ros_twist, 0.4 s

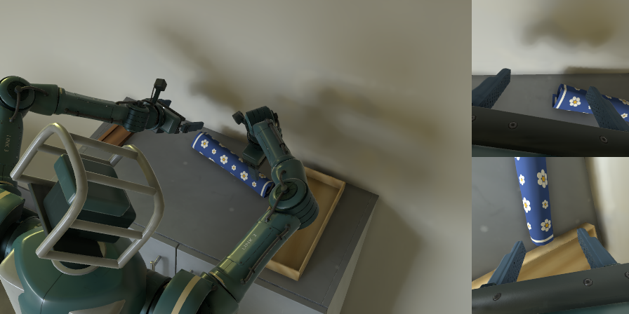R 631 -141 107, 28 -4 -96, 95 -16 28, 76. L 674 122 124, 82 -21 -53, -25 -97 -2, 110. Base. Camera -602 -533 1483, 64 25 -73, 43 -90 7

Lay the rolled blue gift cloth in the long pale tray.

right_twist: {linear: {x: 0.019, y: 0.202, z: -0.010}, angular: {x: 0.02, y: 0.04, z: -0.25}}
right_gripper: {position: 0.076}
left_twist: {linear: {x: -0.040, y: 0.194, z: 0.027}, angular: {x: 0.11, y: 0.42, z: -0.04}}
left_gripper: {position: 0.110}
cmd_vel: {linear: {x: 0.000, y: 0.000}, angular: {z: 0.000}}
